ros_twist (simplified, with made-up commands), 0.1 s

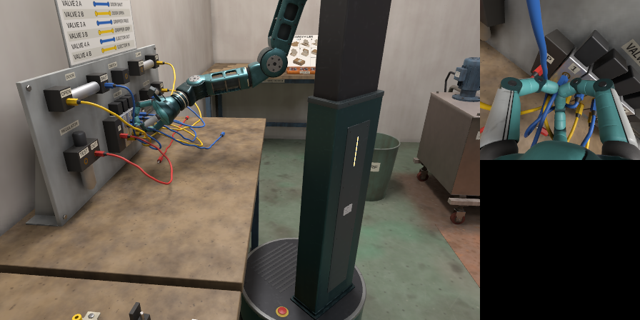R 320 500 953, 49 76 -42, 85 -52 4, 3, tips 0 -12 135, 5 3 130, -10 6 135. Base. Camera -689 864 1290, 71 -56 -42, -63 -78 -2

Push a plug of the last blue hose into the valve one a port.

twist: {linear: {x: 0.027, y: 0.022, z: 0.005}, angular: {x: 0.00, y: 0.00, z: 0.00}}
gripper: {position: 0.000}
thumb: {thumb_x: 0.000, thumb_y: 0.000, thumb_z: 0.000}
index: {index_x: 0.000, index_y: 0.000, index_z: 0.000}
middle: {middle_x: 0.011, middle_y: 0.005, middle_z: 0.000}
cmd_vel: {linear: {x: 0.001, y: 0.000}, angular: {z: 0.01}}
